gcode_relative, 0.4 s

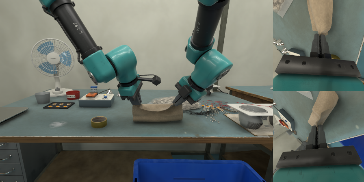R 777 -137 103, 19 60 -78, -21 -75 -63, 2. L 689 9 103, 50 1 -87, -86 -14 -50, 2. Camera 223 -285 277, 82 52 -23, 53 -85 1

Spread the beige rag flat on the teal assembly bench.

T1 G91 G1 X-15.1 Y-9.4 Z-19.1 A-0.8 B0.5 C1.2 S0.0
T2 G91 G1 X-15.8 Y-9.0 Z-19.0 A0.6 B0.1 C0.0 S1.8
